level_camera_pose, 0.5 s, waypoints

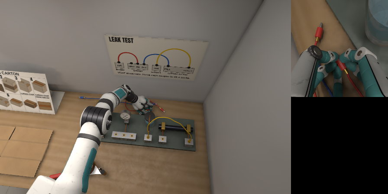R 23 1048 545, 62 78 -10, -78 63 6, 20, tips 0 -17 143, 13 -4 141, 14 13 143, -14 11 143, -13 -4 142. Base. Camera 1069, 0 85 53, 100 0 0
R506762386562578490422563506020t500500500i500500500m500500500r500500500l500500500 B500500500

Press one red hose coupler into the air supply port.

R506762386562578490422563506002t500503499i498501500m493496497r507497497l503501500
